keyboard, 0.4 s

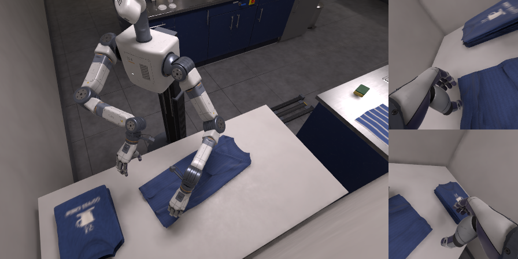R -302 934 457, 4 100 -8, -57 -5 -82, 81, tips 15 1 125, 21 98 126, 4 95 125, -12 94 122, -28 96 106. L -92 1078 307, -6 100 -2, 56 5 83, 39, tips 15 -20 124, 21 -74 125, 4 -74 125, -13 -75 121, -28 -76 109. Base. Camera 1183, 0 81 59, 100 0 0

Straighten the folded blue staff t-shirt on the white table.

R> d10 f4 s6 l2 x14 thumb 0 3 0 index 0 -9 0 middle 0 -5 0 ring 0 -6 0 little 0 -6 2 L> a18 r1 s17 i2 e14 z4 thumb 0 1 0 index 0 -1 0 middle 0 -1 0 ring 0 -3 0 little 0 -2 0
